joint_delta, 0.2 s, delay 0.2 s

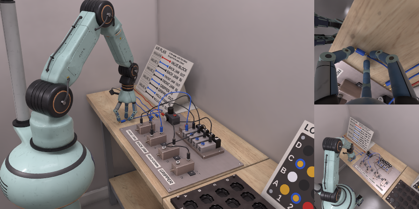R joints -24 40 109 2 34 23, 399 194 15, -12 0 -99, 99 -1 -12, 34, tips 0 -41 147, 15 9 147, -15 9 147. Torso joints 318. Camera -279 -1015 755, 53 73 -44, 81 -59 -2

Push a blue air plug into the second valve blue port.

R500504498500498500499t500501500i500500500m500500500
